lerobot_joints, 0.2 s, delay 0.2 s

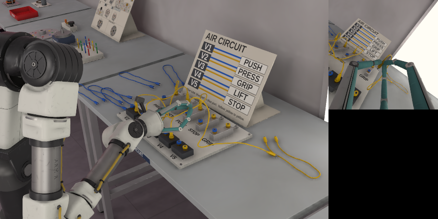R joints -27 1 9 135 150 28 -60, 505 -309 201, 92 -37 -9, -37 -93 6, 5, tips 0 -12 199, 6 5 197, -4 6 198. Torso joints 518. Base. Camera -669 -833 902, 78 41 -48, 43 -90 -7
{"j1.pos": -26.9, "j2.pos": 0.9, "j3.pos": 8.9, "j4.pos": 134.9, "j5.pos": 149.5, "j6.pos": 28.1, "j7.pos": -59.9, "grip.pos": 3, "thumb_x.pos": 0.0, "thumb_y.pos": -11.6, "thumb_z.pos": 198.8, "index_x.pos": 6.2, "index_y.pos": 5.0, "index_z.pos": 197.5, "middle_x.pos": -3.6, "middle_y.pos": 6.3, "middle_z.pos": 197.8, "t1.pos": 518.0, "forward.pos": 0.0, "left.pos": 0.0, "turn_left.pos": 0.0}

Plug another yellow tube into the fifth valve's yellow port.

{"j1.pos": -30.1, "j2.pos": 8.2, "j3.pos": 5.0, "j4.pos": 126.4, "j5.pos": 141.3, "j6.pos": 21.0, "j7.pos": -49.1, "grip.pos": 0, "thumb_x.pos": 0.0, "thumb_y.pos": 1.4, "thumb_z.pos": 194.2, "index_x.pos": -5.4, "index_y.pos": -2.9, "index_z.pos": 192.5, "middle_x.pos": 8.0, "middle_y.pos": -5.2, "middle_z.pos": 191.8, "t1.pos": 518.6, "forward.pos": 0.0, "left.pos": -0.1, "turn_left.pos": 0.0}
